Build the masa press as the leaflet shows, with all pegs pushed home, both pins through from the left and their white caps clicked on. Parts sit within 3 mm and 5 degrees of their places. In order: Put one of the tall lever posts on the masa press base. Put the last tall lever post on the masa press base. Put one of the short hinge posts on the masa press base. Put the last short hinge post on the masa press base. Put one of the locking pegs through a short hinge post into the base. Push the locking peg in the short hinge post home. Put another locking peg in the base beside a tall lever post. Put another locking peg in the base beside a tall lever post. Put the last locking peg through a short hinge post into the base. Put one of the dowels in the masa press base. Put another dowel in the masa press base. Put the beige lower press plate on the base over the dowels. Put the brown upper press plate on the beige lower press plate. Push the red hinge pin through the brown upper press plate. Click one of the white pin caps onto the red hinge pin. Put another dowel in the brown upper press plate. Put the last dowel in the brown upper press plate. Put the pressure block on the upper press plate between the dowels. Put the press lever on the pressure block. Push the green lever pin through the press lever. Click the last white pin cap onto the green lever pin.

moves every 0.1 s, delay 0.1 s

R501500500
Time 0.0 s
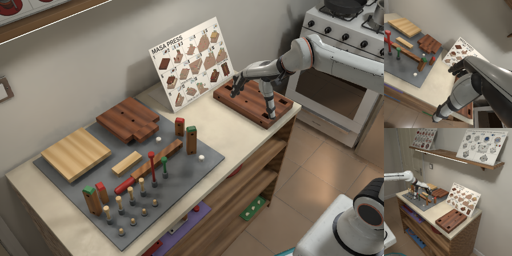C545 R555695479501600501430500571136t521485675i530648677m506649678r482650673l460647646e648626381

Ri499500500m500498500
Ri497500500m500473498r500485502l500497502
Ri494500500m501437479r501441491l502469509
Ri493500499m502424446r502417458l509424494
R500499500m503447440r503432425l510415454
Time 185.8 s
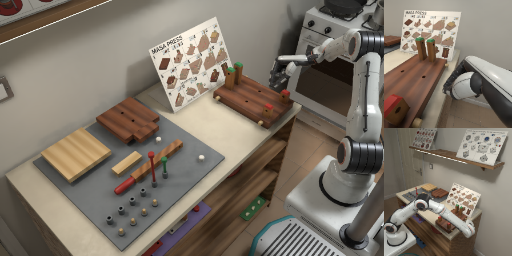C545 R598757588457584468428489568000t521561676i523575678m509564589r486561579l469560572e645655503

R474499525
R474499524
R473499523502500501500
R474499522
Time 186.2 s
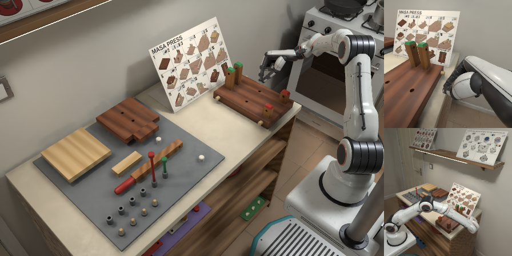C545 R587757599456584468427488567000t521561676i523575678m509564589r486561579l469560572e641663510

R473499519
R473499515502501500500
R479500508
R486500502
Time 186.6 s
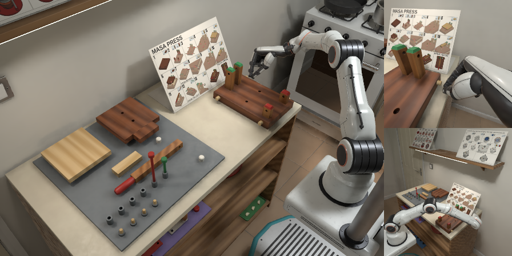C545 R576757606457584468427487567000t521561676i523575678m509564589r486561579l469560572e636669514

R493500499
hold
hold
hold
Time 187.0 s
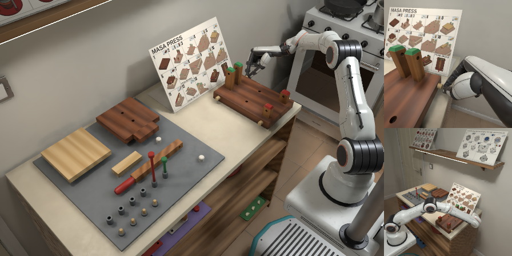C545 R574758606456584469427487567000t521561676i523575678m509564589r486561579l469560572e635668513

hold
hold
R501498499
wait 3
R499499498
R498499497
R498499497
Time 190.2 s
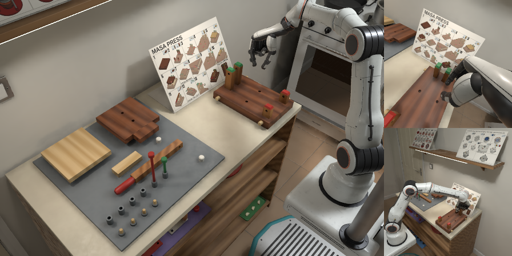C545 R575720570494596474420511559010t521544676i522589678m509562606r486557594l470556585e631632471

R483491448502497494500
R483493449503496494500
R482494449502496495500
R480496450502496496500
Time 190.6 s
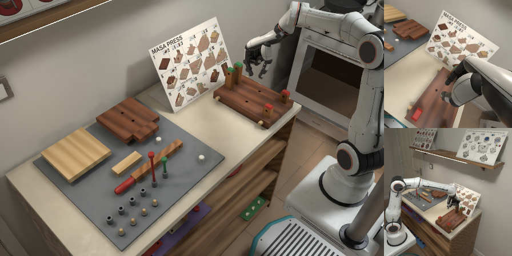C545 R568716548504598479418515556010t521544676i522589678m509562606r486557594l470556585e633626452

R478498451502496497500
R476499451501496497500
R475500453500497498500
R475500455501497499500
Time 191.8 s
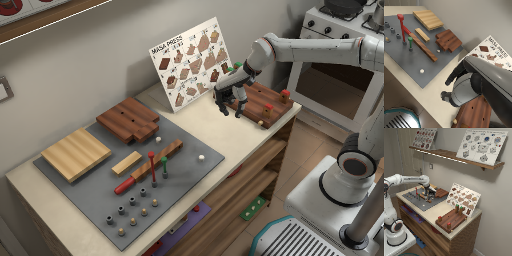C545 R537717486516598489412519544010t521544676i522589678m509562606r486557594l470556585e646625434

R476500452500497499500
R474501453500496499500
R473502454501496500500
R472503455500497501500
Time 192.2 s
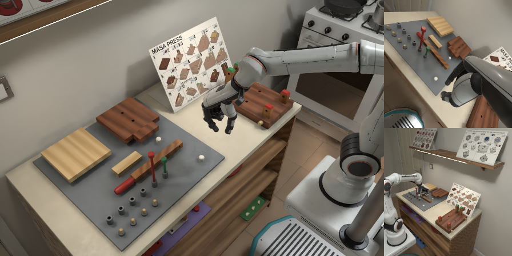C545 R526718466519598492411520540010t521544676i522589678m509562606r486557594l470556585e642625437

R470504455500497501500
R469505458500497502500
R468506460500497503500
R467505460499497503500
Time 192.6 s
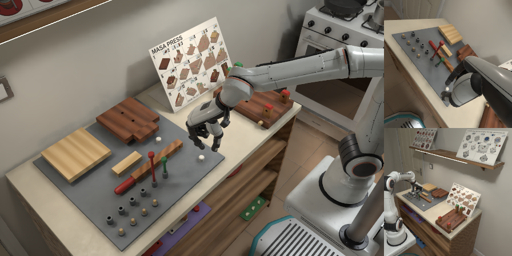C545 R513720447518598495409519536010t521544676i522589678m509562606r486557594l470556585e632625438

R467504461499497503500
R466505462500497504500
R466506463500497504500
R466505461500497504500
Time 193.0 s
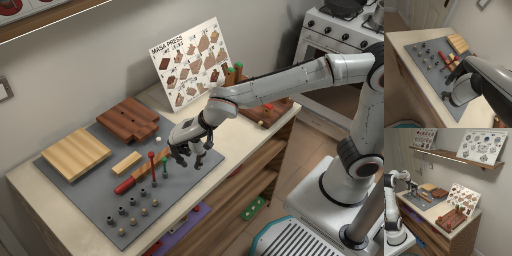C545 R498722429515599497407515532010t521544676i522589678m509562606r486557594l470556585e618628435

R467504461500497504500
R466504461500497504500
R464506461500497503500
R463508466500498504500
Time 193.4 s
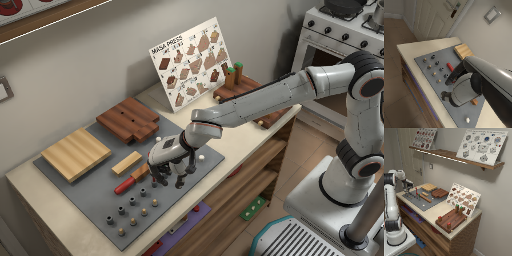C545 R482725412512599499405512528010t521544676i522589678m509562606r486557594l470556585e604633429

R461510471500498504500
R459514478500498505500
R457518483500498505500
R457521486500498505500
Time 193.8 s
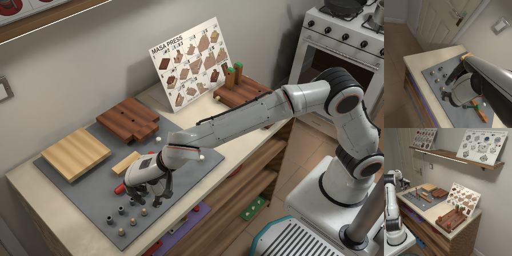C545 R465730399508600500404507525010t521544676i522589678m509562606r486557594l470556585e589642423

R459522487500498505500
R464523489500499505500
R471523492500499505500
R483523497
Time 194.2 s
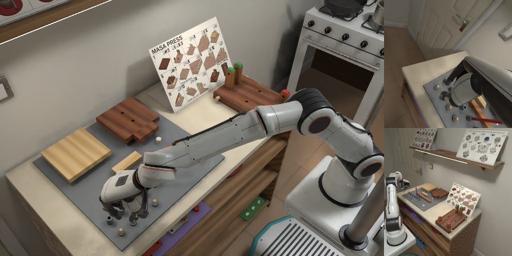C545 R448740393503600501403503523010t521544676i522589678m509562606r486557594l470556585e576655419

R494520501
R500511503
R501503503
hold
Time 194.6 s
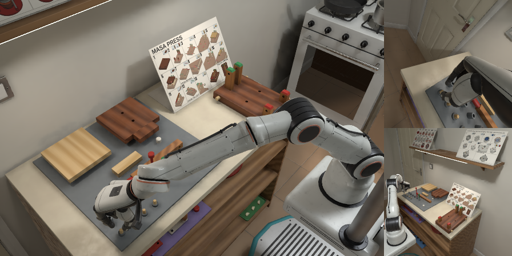C545 R445748392501600501403501522010t521544676i522589678m509562606r486557594l470556585e574657418

hold
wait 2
R501499502
R502499502
hold
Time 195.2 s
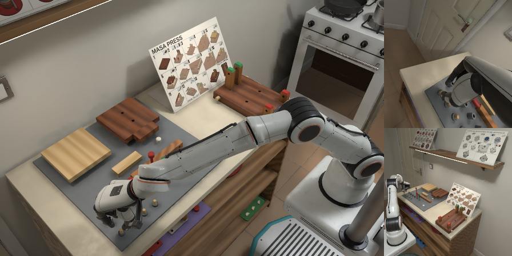C545 R445748393501600501403500522010t521544676i522589678m509562606r486557594l470556585e574657419

hold
hold
R502500500
R502502500
R503505501
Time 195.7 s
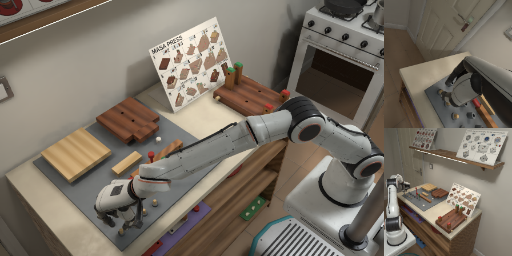C545 R445748393501600501403500522010t521544676i522589678m509562606r486557594l470556585e574656419

R503507501500500501500
R503508501
R503508501
R502509501
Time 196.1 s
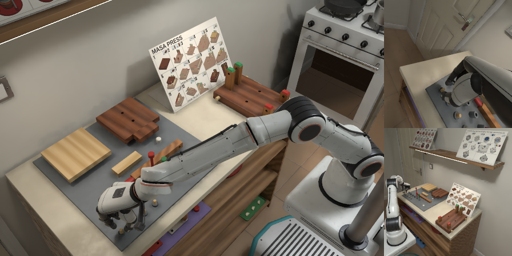C545 R446752393500600501403500522010t521544676i522589678m509562606r486557594l470556585e574656419

R501508500
R502506500
R502504500
hold
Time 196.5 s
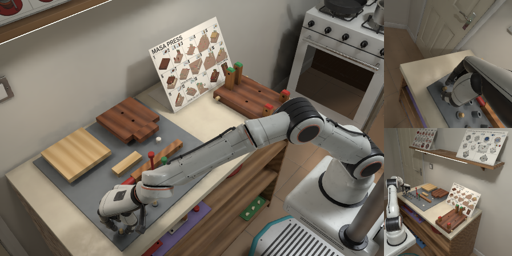C545 R446755393500600501403500522010t521544676i522589678m509562606r486557594l470556585e574657418

hold
hold
Rt500505500i500497500
hold
Ri500496500
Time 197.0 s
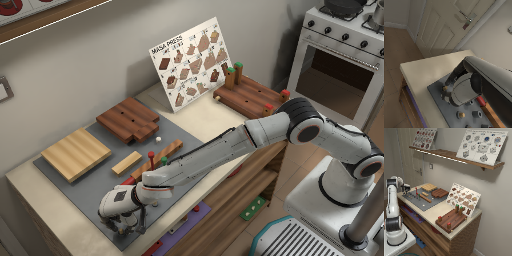C545 R446755393500600501403500522005t521547676i522587678m509562606r486557594l470556585e573657418

Rt500504500i500496500
Rt500504500
Rt500504500i500496500
Rt500504500i500496500
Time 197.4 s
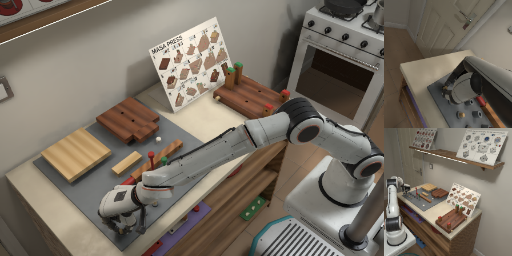C545 R446755393500600501403500522000t521551677i522583678m509562606r486557594l470556585e573657418

Rt500501500i500499500
Rt501508497i501493497m500500498r500501498l500500498
Rt502516494i503485494m500499495r500500496l501500496
Rt502522492i503480492r500500496
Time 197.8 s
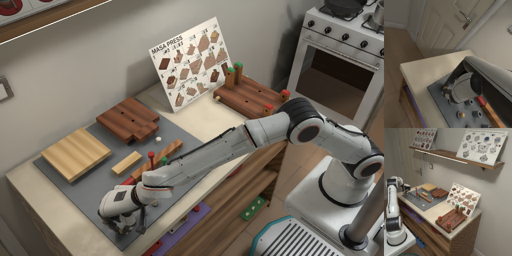C545 R446755393500600501403500522000t521553676i523581677m509562603r486557592l470556583e573657418

Rt502520493m500500495r500500496l501501496
Rt502520493m500500495r500500496l501501496
Rr500500496
Rm500500496r500501496l500501497
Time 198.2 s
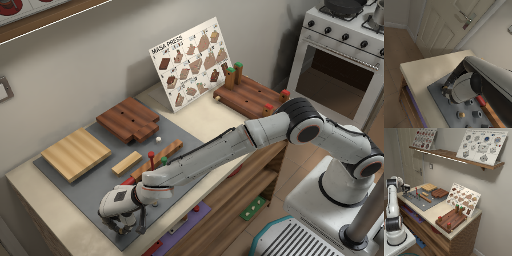C545 R446755393500600501403500522000t521554676i523581677m509561597r486557586l471557578e573657418

Rm500500496r500501496l500501497
hold
Rm500500496r499501497l500501497
hold
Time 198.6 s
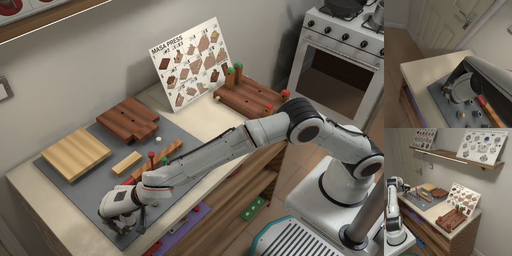C545 R446755393500600501403500522000t521554676i523581677m510562593r486558582l470558574e573657418

Rm500501497r499502498
Rm500502498r500502498l500501499
R502498501
R502495501
R501492500
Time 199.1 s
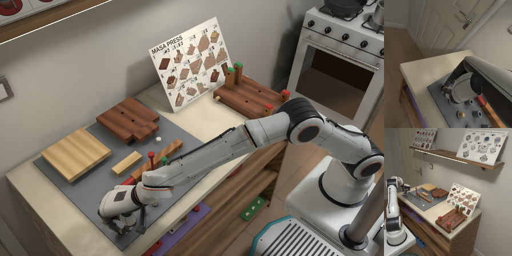C545 R446755393500600501403500522000t521554676i523581677m510564590r486560580l469560572e574657419

R501490500
R501489500
R501487500
R501484500
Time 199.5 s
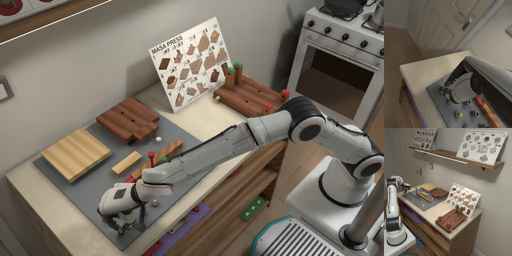C545 R446751393500600501403500522000t521554676i523581677m510564590r486560580l469560572e575656419

R501480500
R507476502500500499500
R516473505499501498500
R527471509499501498500
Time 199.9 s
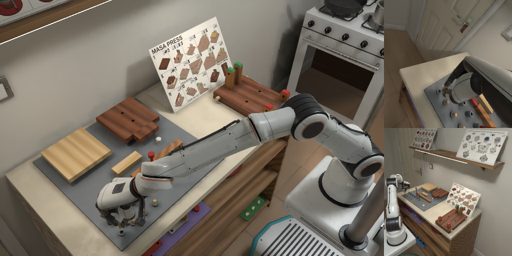C545 R448743394501600501403500523000t521554676i523581677m510564590r486560580l469560572e578651420

R538472513499501497500
R543474515499502496500
R544476516499502495500
R543479519500502494500
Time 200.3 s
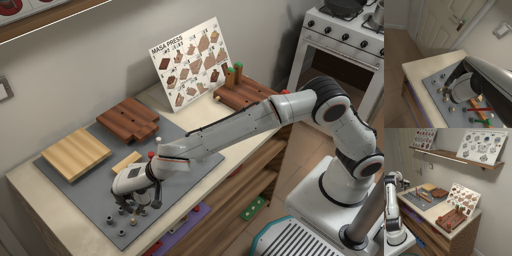C545 R463731399504600499403504525000t521554676i523581677m510564590r486560580l469560572e593639425

R541483524500502495500
R538488529499501495500
R537492534499502495500
R536495539500502496500
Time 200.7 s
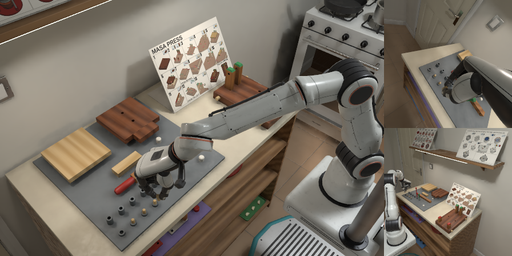C545 R481725410509600497404509527000t521554676i523581677m510564590r486560580l469560572e608631431

R535496540500502496500
R534497541499502496500
R535497542499502496500
R536496542500502496500
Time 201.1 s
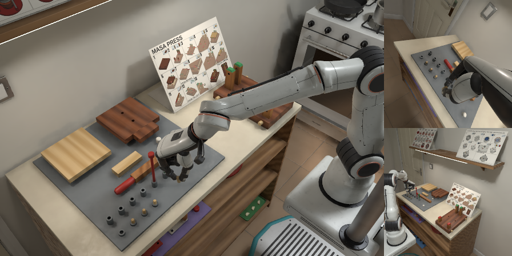C545 R495723427513599496406514530000t521554676i523581677m510564590r486560580l469560572e621627436

R536495540500502497500
R536495539500502497500
R535496540500503496500
R535497542
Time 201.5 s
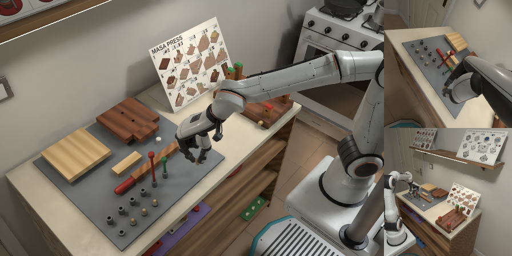C545 R511722444516599494407517533000t521554676i523581677m510564590r486560580l469560572e634625438

R533498544500502497500
R531498545500502498500
R527499545501502498500
R526500547502502499500
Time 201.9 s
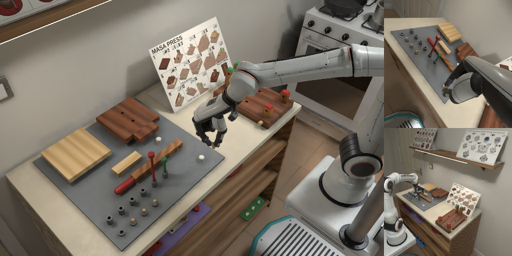C545 R524721462518598492409520536000t521554676i523581677m510564590r486560580l469560572e642625437

R524500548502502500500
R525500549501502500500
R526500549501502500500
R525500546501502500500
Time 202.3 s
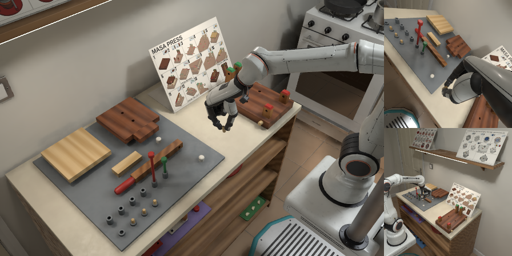C545 R534721483517598492410519539000t521554676i523581677m510564590r486560580l469560572e644625435

R525501545502502500500
R525502546502502500500
R526502547502502500500
R526502547501502501500
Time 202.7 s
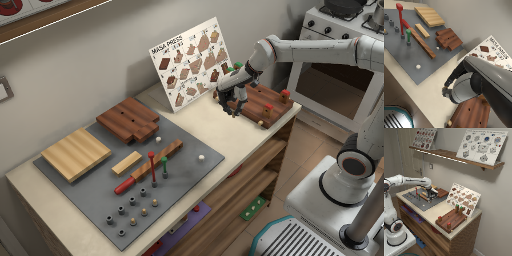C545 R545722503516598493411517541000t521554676i523581677m510564590r486560580l469560572e642625435

R526502546501502501500
R526502545502502500500
R526501545502502500500
R526501545502502500500
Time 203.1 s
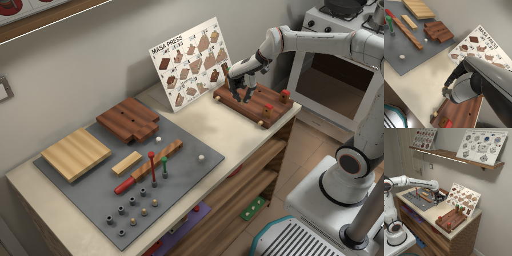C545 R555722523514599493411516544000t521554676i523581677m510564590r486560580l469560572e637625440

R525502546502502501500
R525504546502502502500
R526507546502502502500
R526511544503502503500
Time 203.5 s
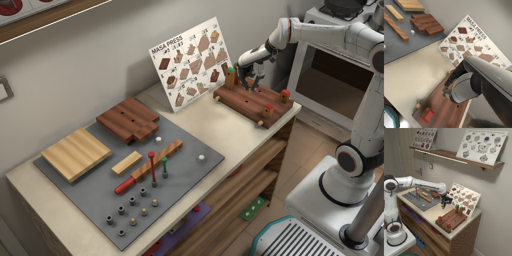C545 R566724543511599494412513546000t521554676i523581677m510564590r486560580l469560572e634626450

R528514543504502504500
R528517540504502505500
R526520538504502505500
R522524531504502504500
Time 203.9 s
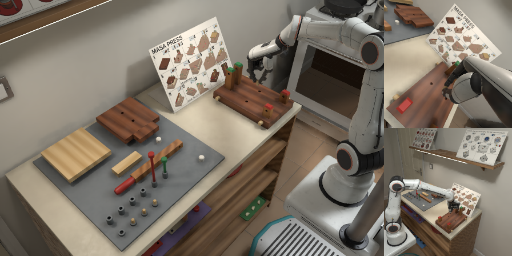C545 R577731561504600497413505549000t521554676i523581677m510564590r486560580l469560572e633629461

R516528523503501503500
R509528512502501502500
R503524504
R500516499502500500500
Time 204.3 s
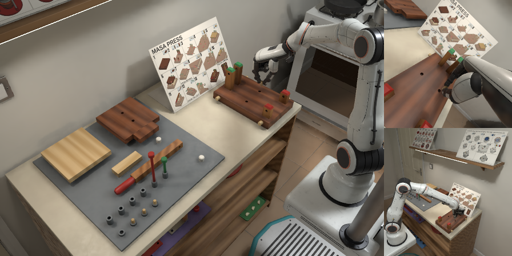C545 R583743571500600500414500550000t521554676i523581677m510564590r486560580l469560572e633632470

R499507498
hold
hold
hold
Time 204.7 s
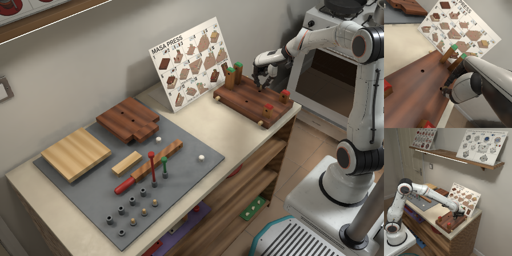C545 R583746571500600501414500550000t521554676i523581677m510564590r486560580l469560572e633632470

hold
hold
R499499498
hold
hold
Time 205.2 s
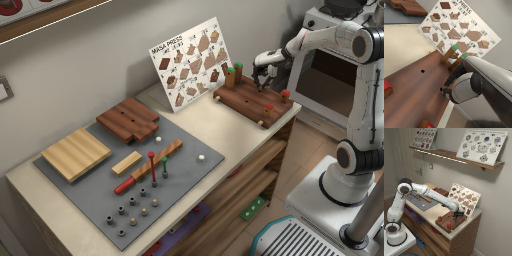C545 R583746570500600501414500550000t521554676i523581677m510564590r486560580l469560572e632632470

hold
R499502499t503519493i503480492m500500499r499501499
R498504498
R499504498
R500503499
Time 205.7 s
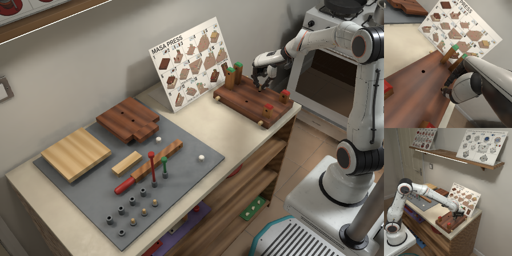C545 R582747570500600501414500550000t521554676i523581677m510564589r485561579l469560572e632632470

R500502500
R500502500
R500502499
R501504499
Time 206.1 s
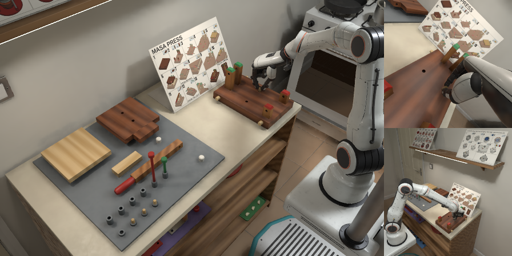C545 R582748570500600501414500550000t521554676i523581677m510564589r485561579l469560572e632632471

R501504499
R501504498
hold
hold
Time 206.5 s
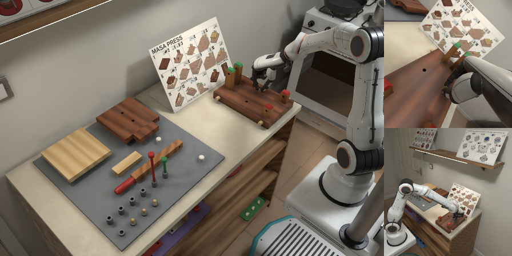C545 R582750570500600501414500550000t521554676i523581677m510564589r485561579l469560572e632632472

R500500499
hold
Rt502514495i502485495
Rt501505499i501495499
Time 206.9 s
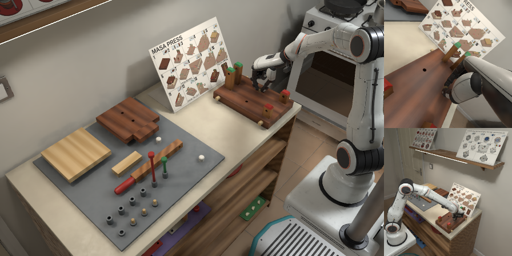C545 R582750570500600501414500550000t521554676i523581677m510564589r485561579l469560572e632632472

Rt500499500i500501500
Rt500499500i500501500
Rt500499500i499502500
Rt500498500i499502500
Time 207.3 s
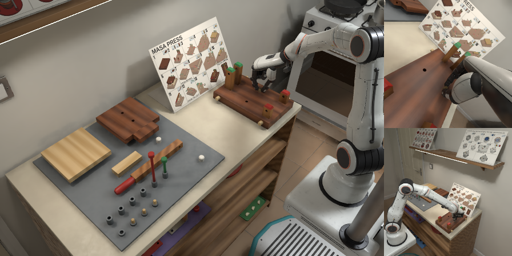C545 R582750570500600501414500550000t521552676i523582678m510564589r485561579l469560572e632632472

Rt500496500i499504500
Ri499505500
Rt500496500
Rt501497500i500504500
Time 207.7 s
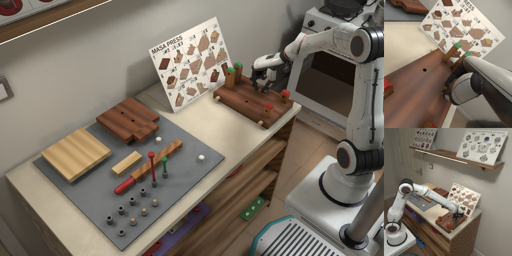C545 R582750570500600501414500550004t521549676i522586677m510564589r485561579l469560572e632632472

hold
Ri500502500
Rt500496501i499502501m499498516r500497514l501496512
Rt500501500i499501500
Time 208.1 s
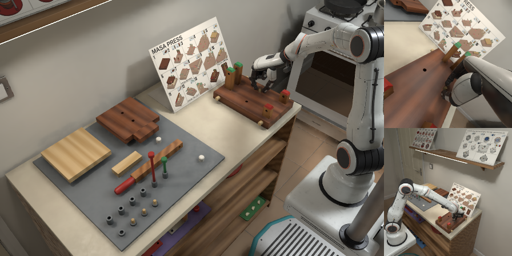C545 R582750570500600501414500550007t522547676i522588677m510563589r485560580l469559573e632632472

Rt500506499i500495499m499500509r500499508l501498507
R501498499t501512497i501489497m500501497r500501496l501501497
R501496499m500500495r500500496l501501496
R500492500t499492502i499505502m500500503r500500503l500500503
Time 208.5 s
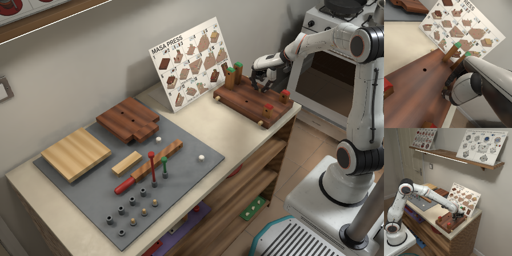C545 R582750570500600501414500550000t522554674i523582676m509562600r486558589l470556580e632632471

R500491500t499488503i499508503m500499505r500500503l500499502
R500491500r500500503l500500503
R500491499t500497500m500501503r500499502l500499502
R500492499i499500500
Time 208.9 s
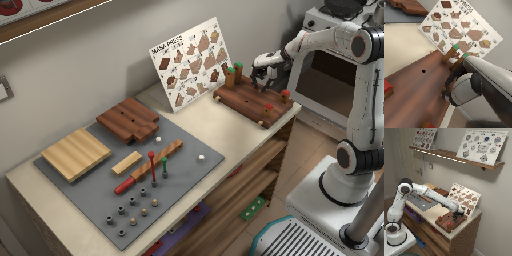C545 R582747570500600501414500550009t521544677i522589679m509561604r486558592l470556583e632632470

R500494500t500501500
R500496500r500500501
hold
Ri500499500
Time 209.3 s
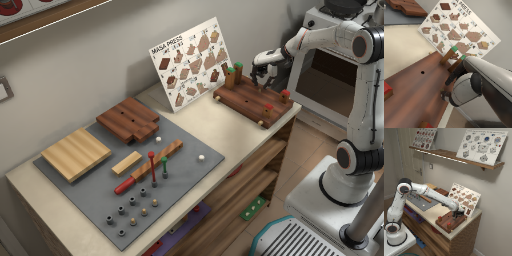C545 R582745570500600501414500550009t521545677i522589679m509562606r486557594l470555585e632631469

hold
R501500499t500503500i501495500
R501501499t500505500i501493500
R500502499t500505500i501493500
R500503499t500505500i501493500
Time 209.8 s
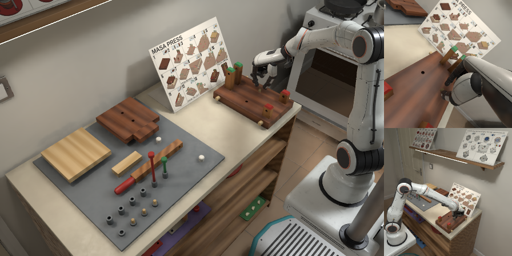C545 R582745570500600501414500550003t521548677i523583679m509562606r486557594l470555585e632631470

R500503499t500505500i501493500
R501504499t500505500i501493500
R501504499t500505500
R500504499t500505500i500497499
